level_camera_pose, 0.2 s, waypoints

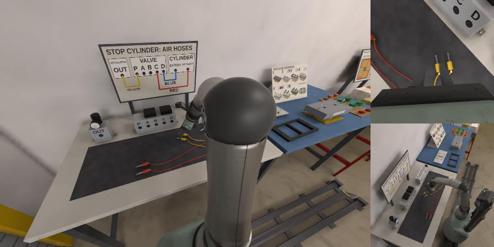R -16 469 503, -38 92 12, 32 1 95, 32. Base. Head -18 39. Camera 1398, 0 63 78, 100 0 0
R496617376462592512532501595032 B500500500 E500500

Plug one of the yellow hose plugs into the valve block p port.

R498621379459591510523500597032 E501500
